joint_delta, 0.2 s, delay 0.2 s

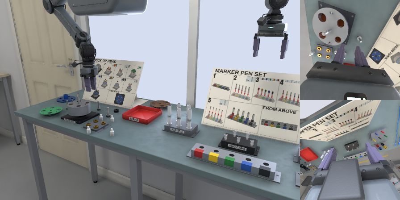R joints -45 121 18 102 -56 15 123, 434 -483 359, 0 0 -100, 0 -100 0, 94. L joints 22 82 -100 133 -18 -50 32, 86 318 150, 0 0 -100, 96 29 0, 33. Torso joints 700. Base. Camera -607 -776 496, 69 65 -32, 68 -74 -2

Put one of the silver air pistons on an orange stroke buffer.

R501499500501499500500500 L556426503376434570546500 B500500500
